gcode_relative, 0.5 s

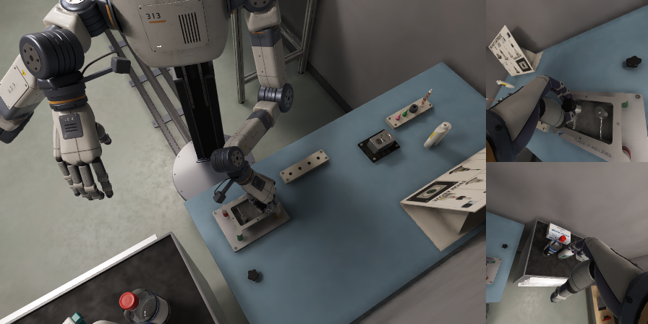R 544 -155 551, 0 0 -100, 100 0 0, 96, tips 15 -12 123, 21 106 124, 4 106 125, -13 107 122, -28 104 102. L 504 162 106, 0 1 -100, -53 -85 -1, 24, tips 16 -29 124, 24 -67 125, 6 -69 125, -10 -40 59, -21 -40 54. Base. Camera 907 81 1156, -47 4 -88, 15 99 -4

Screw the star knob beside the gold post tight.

T2 G91 G1 X-0.2 Y0.8 Z0.1 A-0.1 B0.1 C-21.7 S9.4
T2 M100 (ring) 0.1 -0.9 -2.3
T2 M100 (little) -0.4 -1.0 -1.3
